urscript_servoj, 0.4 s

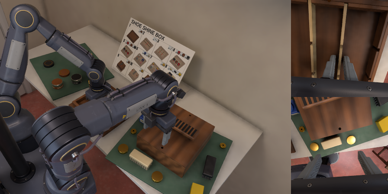R joints 10 -6 2 104 -20 81 1, 333 -333 1124, 0 0 -100, -10 -100 0, 80. L joints -21 37 10 110 -32 49 -38, 390 38 931, 1 0 -100, -100 3 -1, 17. Torso joints 530. Base. Camera -108 -627 1825, 55 44 -71, 66 -75 5
servoj([0.1664, -0.1078, 0.0425, 1.8083, -0.3450, 1.4069, 0.0255]) # right
rq_move(70) # right
servoj([-0.3640, 0.6384, 0.1755, 1.9207, -0.5646, 0.8500, -0.6583]) # left
rq_move(216) # left
set_torso([0.530])
set_base([0.000, 0.000, 0.0000])

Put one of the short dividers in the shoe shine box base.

servoj([0.1664, -0.1089, 0.0425, 1.8089, -0.3449, 1.4070, 0.0254]) # right
servoj([-0.3664, 0.6077, 0.1905, 1.9093, -0.5438, 0.8921, -0.6717]) # left
